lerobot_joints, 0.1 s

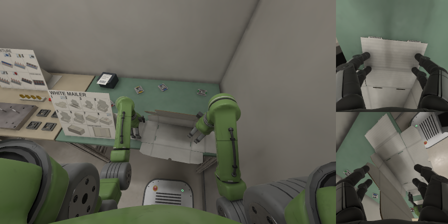R joints -13 -55 90 95 68 -159 -60, 372 -133 1068, 23 3 -97, -77 62 -16, 99, tips 18 -58 146, 18 57 146, -18 58 146, -18 -58 147. L joints 6 -19 52 73 57 -137 -135, 443 217 879, -1 -9 -100, 100 -4 -1, 100, tips 18 59 147, 18 -57 147, -18 -58 146, -18 57 146. Torso joints 771. Base. Head 4 56. Camera 98 4 1606, 56 4 -83, 7 -100 0
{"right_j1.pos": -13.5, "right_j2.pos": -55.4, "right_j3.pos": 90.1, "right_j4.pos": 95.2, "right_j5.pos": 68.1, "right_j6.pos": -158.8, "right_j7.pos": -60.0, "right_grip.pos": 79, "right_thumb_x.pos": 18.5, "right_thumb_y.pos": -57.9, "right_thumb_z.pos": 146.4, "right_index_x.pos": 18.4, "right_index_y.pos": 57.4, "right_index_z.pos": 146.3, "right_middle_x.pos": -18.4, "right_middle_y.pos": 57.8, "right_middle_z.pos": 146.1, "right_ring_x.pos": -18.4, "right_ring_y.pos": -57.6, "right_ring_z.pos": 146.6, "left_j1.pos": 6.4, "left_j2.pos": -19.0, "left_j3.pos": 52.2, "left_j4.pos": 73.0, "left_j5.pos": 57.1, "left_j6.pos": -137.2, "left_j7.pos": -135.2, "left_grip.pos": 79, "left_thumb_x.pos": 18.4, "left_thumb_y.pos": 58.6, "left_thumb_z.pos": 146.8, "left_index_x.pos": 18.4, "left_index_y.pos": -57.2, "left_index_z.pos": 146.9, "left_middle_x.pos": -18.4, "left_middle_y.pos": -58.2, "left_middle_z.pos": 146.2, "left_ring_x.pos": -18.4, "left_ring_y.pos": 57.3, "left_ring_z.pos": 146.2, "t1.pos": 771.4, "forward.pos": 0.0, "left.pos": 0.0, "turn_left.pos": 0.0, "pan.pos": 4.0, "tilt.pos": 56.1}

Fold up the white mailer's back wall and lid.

{"right_j1.pos": -18.5, "right_j2.pos": -53.4, "right_j3.pos": 87.6, "right_j4.pos": 89.7, "right_j5.pos": 58.6, "right_j6.pos": -149.4, "right_j7.pos": -41.4, "right_grip.pos": 78, "right_thumb_x.pos": 18.4, "right_thumb_y.pos": -57.8, "right_thumb_z.pos": 146.4, "right_index_x.pos": 18.4, "right_index_y.pos": 57.4, "right_index_z.pos": 146.4, "right_middle_x.pos": -18.4, "right_middle_y.pos": 56.9, "right_middle_z.pos": 145.8, "right_ring_x.pos": -18.4, "right_ring_y.pos": -57.2, "right_ring_z.pos": 146.7, "left_j1.pos": 7.0, "left_j2.pos": -19.3, "left_j3.pos": 50.8, "left_j4.pos": 73.9, "left_j5.pos": 56.7, "left_j6.pos": -135.0, "left_j7.pos": -136.9, "left_grip.pos": 67, "left_thumb_x.pos": 18.3, "left_thumb_y.pos": 59.9, "left_thumb_z.pos": 146.7, "left_index_x.pos": 18.4, "left_index_y.pos": -48.2, "left_index_z.pos": 148.8, "left_middle_x.pos": -18.4, "left_middle_y.pos": -57.8, "left_middle_z.pos": 146.2, "left_ring_x.pos": -18.4, "left_ring_y.pos": 57.1, "left_ring_z.pos": 146.2, "t1.pos": 768.5, "forward.pos": 0.0, "left.pos": 0.0, "turn_left.pos": 0.0, "pan.pos": 3.9, "tilt.pos": 56.1}
